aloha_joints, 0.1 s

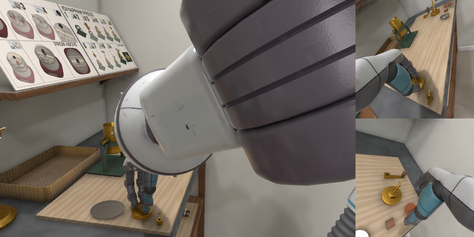R joints 12 17 28 124 -3 -95 36, 470 -568 85, 0 0 -100, 51 -86 0, 104, tips 21 -4 153, 30 121 155, 6 120 154. L joints 94 43 -107 112 52 -35 26, 584 10 49, 0 0 -100, -50 86 0, 17, tips 22 -38 153, 30 -74 155, 6 -76 154. Torso joints 511. Base. Camera 476 667 433, 2 -97 -24, -100 -2 0
[1.636, 0.743, -1.863, 1.959, 0.916, -0.613, 0.448, 0.14, 0.022, -0.038, 0.153, 0.030, -0.074, 0.155, 0.006, -0.076, 0.154, 0.207, 0.298, 0.495, 2.165, -0.050, -1.665, 0.628, 0.88, 0.021, -0.004, 0.153, 0.030, 0.121, 0.155, 0.006, 0.120, 0.154, 0.511, 0.000, 0.000, 0.000]

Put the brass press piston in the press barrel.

[1.636, 0.742, -1.863, 1.959, 0.917, -0.613, 0.448, 0.08, 0.021, -0.042, 0.153, 0.030, -0.073, 0.154, 0.006, -0.071, 0.154, 0.208, 0.298, 0.495, 2.165, -0.050, -1.665, 0.628, 0.88, 0.021, -0.005, 0.153, 0.030, 0.120, 0.155, 0.006, 0.120, 0.154, 0.511, 0.000, 0.000, 0.000]
